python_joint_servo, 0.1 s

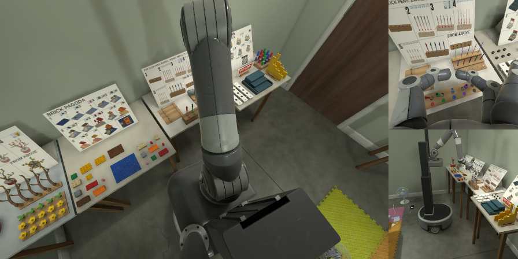R joints 7 35 -19 132 -16 -53 128, 625 -186 1004, 80 -8 -59, -14 -99 -5, 8, tips 0 -17 158, 30 124 157, 0 14 160, -30 125 157. Torso joints 853. Base. Head -25 60. Camera 0 128 1706, 45 -21 -87, -42 -91 0
arm.servo_j([0.127, 0.617, -0.339, 2.310, -0.274, -0.919, 2.239])
arm.gripper.move(0.008)
arm.move_thumb(0.000, -0.017, 0.158)
arm.move_index(0.030, 0.124, 0.157)
arm.move_middle(0.000, 0.014, 0.160)
arm.move_ring(-0.030, 0.125, 0.157)
torso.move(0.853)
base.move(0.000, 0.000, 0.000)
head.move(-0.436, 1.046)

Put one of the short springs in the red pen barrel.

arm.servo_j([0.121, 0.584, -0.330, 2.215, -0.479, -0.633, 2.309])
torso.move(0.854)
